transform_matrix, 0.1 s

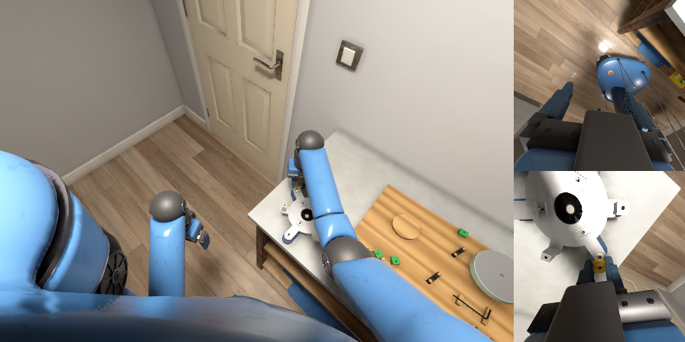R 570 18 84, 0 0 -100, -24 97 0, 25. L 264 287 110, 0 0 -100, 0 -100 0, 94. Base. Camera 98 22 836, 53 17 -83, 31 -95 0
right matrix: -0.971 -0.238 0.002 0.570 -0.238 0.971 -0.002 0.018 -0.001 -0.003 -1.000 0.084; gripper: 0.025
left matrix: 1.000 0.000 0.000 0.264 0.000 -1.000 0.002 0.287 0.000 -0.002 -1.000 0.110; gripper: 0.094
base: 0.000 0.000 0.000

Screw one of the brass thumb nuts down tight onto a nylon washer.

right matrix: -0.971 -0.237 0.002 0.570 -0.237 0.971 -0.003 0.018 -0.001 -0.003 -1.000 0.081; gripper: 0.000
